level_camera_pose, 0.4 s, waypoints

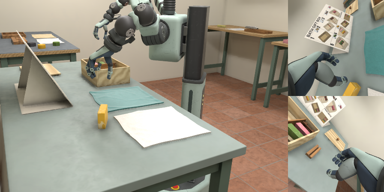R -262 241 1729, 0 100 0, -90 0 -43, 27, tips 13 19 104, 17 59 105, 3 59 105, -10 59 102. L -149 266 948, 1 100 1, 97 0 -23, 46, tips 13 -10 104, 20 -68 105, 5 -69 105, -8 -34 55. Base. Camera 423, 1 34 94, 100 -2 0
R434560682500600500410500457027t500500500i500500500m500500500r500500500 L463567487501600501597500477046t500500500i500500500m500500500r500500500 B500500500

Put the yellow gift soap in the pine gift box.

L466577470500600500600500499046
